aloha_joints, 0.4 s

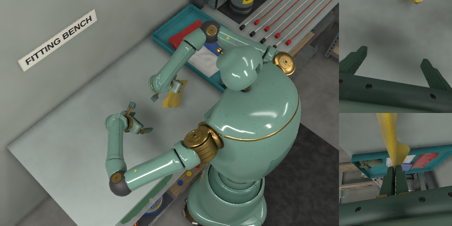R joints 120 -16 -115 83 153 -130 35, 453 4 974, 13 -63 -76, 98 21 0, 4. L joints 65 66 -72 108 125 -67 -45, 470 217 859, -1 -64 -77, -100 1 1, 108. Torso joints 288. Base. Camera -161 704 2330, 34 -36 -87, -72 -69 1
[1.128, 1.150, -1.260, 1.885, 2.181, -1.165, -0.781, 0.98, 2.099, -0.285, -2.009, 1.446, 2.671, -2.264, 0.613, 0.04, 0.288, 0.000, 0.000, 0.000]

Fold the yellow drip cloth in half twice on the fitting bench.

[1.129, 1.145, -1.261, 1.885, 2.175, -1.164, -0.774, 0.98, 2.104, -0.249, -1.956, 1.564, 2.553, -2.281, 0.529, 0.06, 0.288, 0.000, 0.000, 0.000]
